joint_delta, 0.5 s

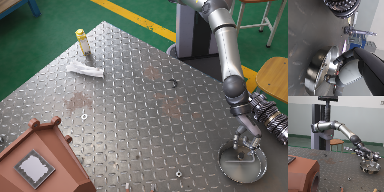R joints 111 -20 -27 45 -113 20 85, 764 -65 52, 55 -41 -73, 62 78 3, 20, tips 13 17 104, 12 62 105, 6 37 62, -8 34 55. Torso joints 448. Camera 1156 -351 930, -59 -1 -80, 9 99 -8

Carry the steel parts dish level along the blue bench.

R579550631594611438387499t500500500m500500500r500500500
